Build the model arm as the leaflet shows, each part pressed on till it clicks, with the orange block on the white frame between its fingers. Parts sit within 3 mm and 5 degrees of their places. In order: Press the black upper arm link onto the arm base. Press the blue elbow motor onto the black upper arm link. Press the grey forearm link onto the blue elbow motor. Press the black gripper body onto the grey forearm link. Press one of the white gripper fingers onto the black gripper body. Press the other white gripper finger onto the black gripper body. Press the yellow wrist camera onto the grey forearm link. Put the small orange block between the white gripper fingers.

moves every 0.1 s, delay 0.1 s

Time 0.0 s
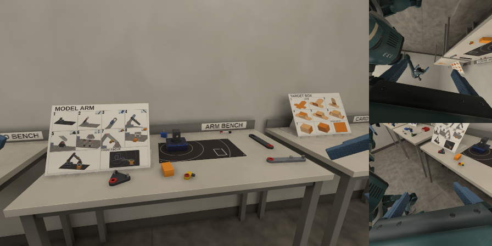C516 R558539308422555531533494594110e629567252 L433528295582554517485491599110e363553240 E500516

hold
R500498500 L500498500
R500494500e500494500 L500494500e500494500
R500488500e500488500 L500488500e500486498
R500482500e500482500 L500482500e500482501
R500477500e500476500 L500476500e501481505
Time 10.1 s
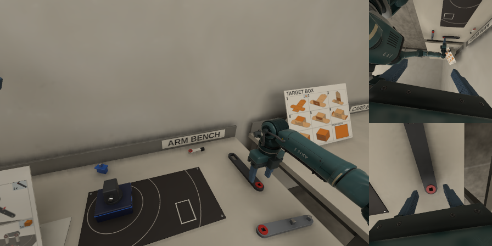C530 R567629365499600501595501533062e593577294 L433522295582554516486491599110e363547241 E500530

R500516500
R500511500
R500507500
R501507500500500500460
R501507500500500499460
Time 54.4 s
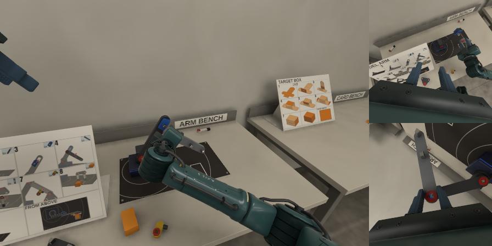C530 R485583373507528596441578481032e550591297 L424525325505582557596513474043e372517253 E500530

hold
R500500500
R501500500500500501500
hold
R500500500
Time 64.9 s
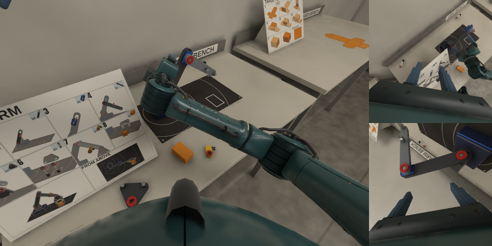C548 R480576371493530595452582470096e551584299 L424518327505582557596513474043e371511255 E500548

R493502484499484490500
R493501485500484490500
R493502485501485489500
R493503485501485489500
R494503484502485489500
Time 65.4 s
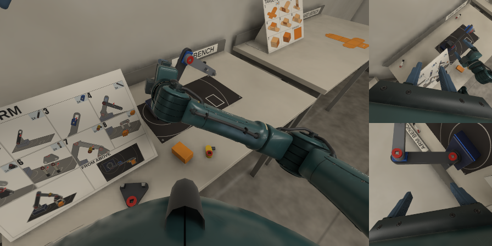C548 R476577362472533590480590461096e561583300 L424518327505582557596513474043e371511255 E500548

R495503485502486488500
R495504485502486488500
R495504485503486488500e514487505
R495504486503486488500
R495504486503487487500
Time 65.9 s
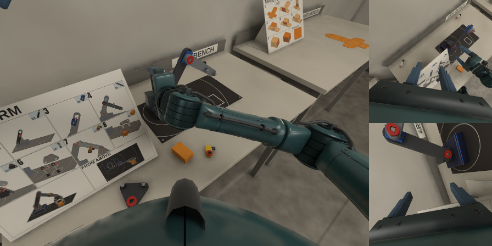C548 R474579354457537582511593464096e569578302 L424518327505582557596513474043e371511255 E500548

R496505486504487487500
R496505486504487487500
R496504486504487487500
R496504486504487487500
R496505486504487488500
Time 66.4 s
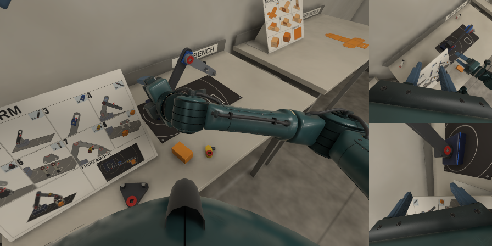C548 R471582346448543574541588478096e574571304 L424518327505582557596513474043e371511255 E500548

R496505486504487488500
R497505486504487487500
R497505486505487487500
R496505486505487487500
R497505486504487487500
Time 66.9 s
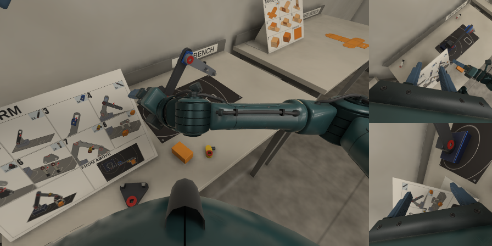C548 R470585338442550564564577498096e576563306 L424518327505582557596513474043e371510255 E500548

R497505485504487488500
R497506485504487488500
R497506485504486488500
R497505486505486488500
R497505486505486488500
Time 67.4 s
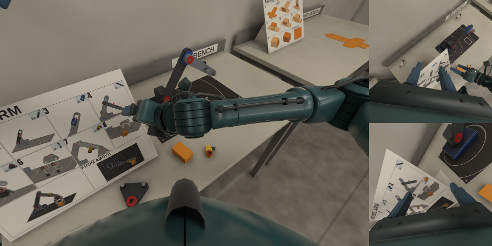C548 R468588330440559554578559522096e576555309 L424518327505582557596513474043e372511255 E500548

R497506485504486488500
R497507485503486489500
R497506485504485489500
R498506485504485489500
R498507485503485489500
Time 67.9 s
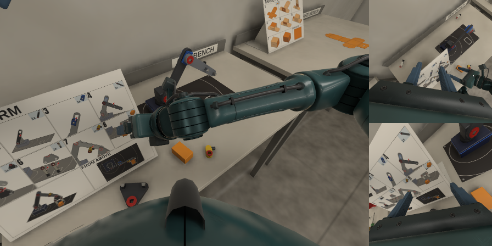C548 R467592322441568543579538548096e573546311 L424518327504582557596513474043e371511255 E500548

R498507484503485490500
R498507484503485491500
R498508484503484491500
R497508484503484491500
R497508484503484491500
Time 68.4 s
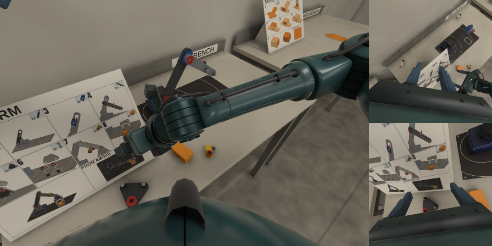C548 R466596313443577530567521572096e569538312 L424518327504582557596513474043e371511255 E500548

R498508484503483492500
R498509484503483493500
R498510484502483493500
R499511484502483493500
R499511483502482494500
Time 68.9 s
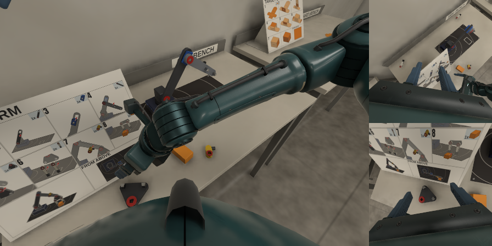C548 R465601305447583517543508590096e564532312 L424518327504582557596513474043e371511255 E500548

R498512483502482495500
R498513484502482496500
R498514485502482496500
R498515486502483497500
R498515489501485498500
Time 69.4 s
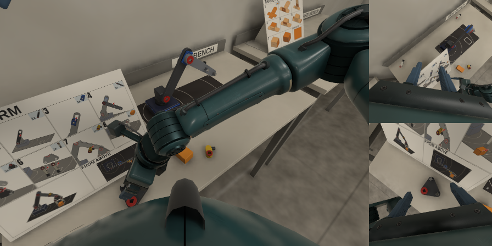C548 R464608296452587503510502599096e558530312 L424518327504582557596513474043e372511255 E500548

R497515492501487498500
R497518496
R496519498500498500500
R498513499
hold
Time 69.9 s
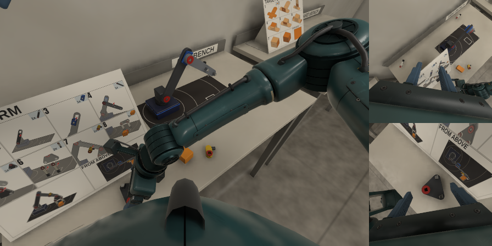C548 R463617293453588497495501600096e553534313 L424518327505582557596513474043e372510255 E500548

hold
hold
R497510501
R495520500500499500500
R495524499
R495521500
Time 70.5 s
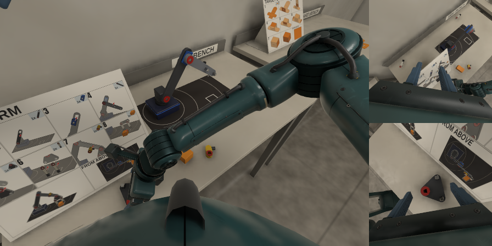C548 R461622293453588496495501600096e551538313 L424518327505582557596513474043e371511255 E500548

R496516500
R498512500
R499507500
hold
hold
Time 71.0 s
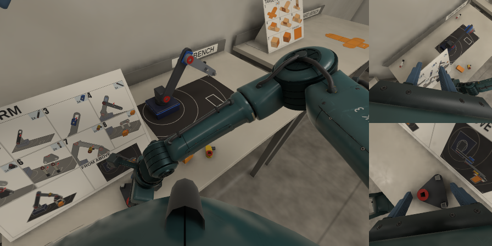C548 R460630293453588496494501600096e548544313 L424518327505582557596513474043e372510255 E500548

R500499500500500500460
R500499500500500500460
R500500500500500500460
R500500500500500500460
R500500500500500500460
R500500500500500500460
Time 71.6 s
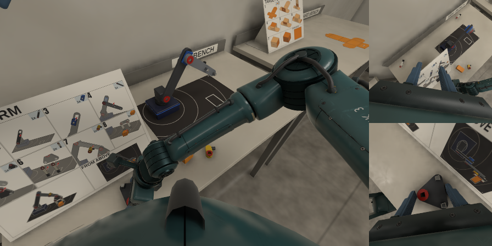C548 R460630293453588496494501600070e548544313 L424518327505582557596513474043e371511255 E500548

R500499500500500500490
R500495500500500500490
R500489500500500500490
R500481500
R500478500
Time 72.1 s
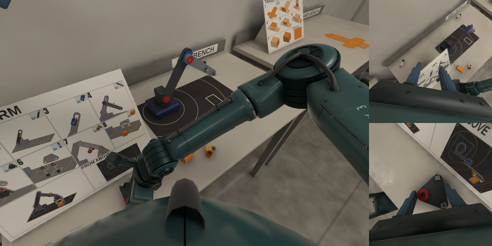C548 R460628293453588496494501600069e548543313 L424518327505582557596513474043e372510255 E500548

R500485500
hold
hold
hold
R503491503501501500500
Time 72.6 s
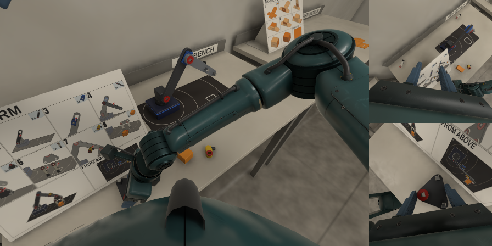C548 R460621293453588496494501600069e549538313 L424518327505582557596513474043e372511255 E500548

R507482506501504501500
R511484510502508502500
R514490514503512504500
R516492517503515505500
R518493518503517506500
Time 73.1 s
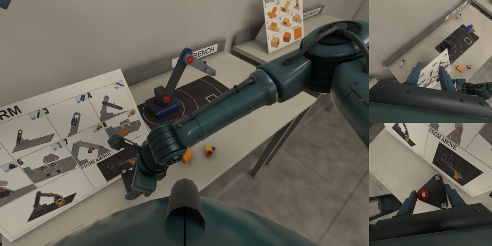C548 R464615297450587505506498600069e556535313 L424518327505582557596513474043e372511255 E500548

R519494519504517508500
R520494519503517509500
R520494519503517509500
R519495518503517509500
R519495518502516510500
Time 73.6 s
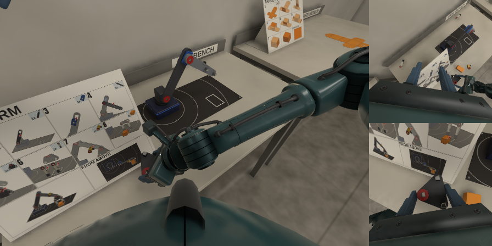C548 R474611307443578527538496593069e574544311 L424518327505582557596513474043e371511255 E500548

R520494519501515510500
R520494519502515511500
R519495518502515512500
R519495518501515512500
R520495519500515512500
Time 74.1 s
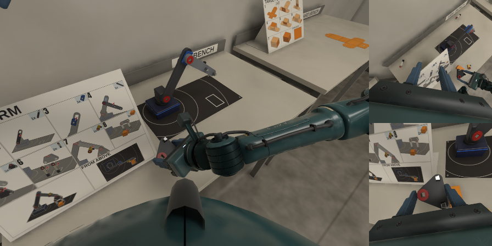C548 R484608317439564546563504578069e590556303 L424518327505582557596513474043e371511255 E500548

R520494519500514513500
R520494518501513514500
R520495518500513514500
R520495519500513514500
R520495520500513514500
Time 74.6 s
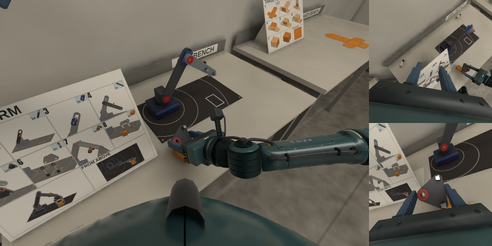C548 R495605327439549562578522559069e602565292 L424518327505582557596513474043e371511255 E500548

R520495520499512515500
R519496522499512515500
R517497523499512515500
R515498524499511515500
R516499525499511515500
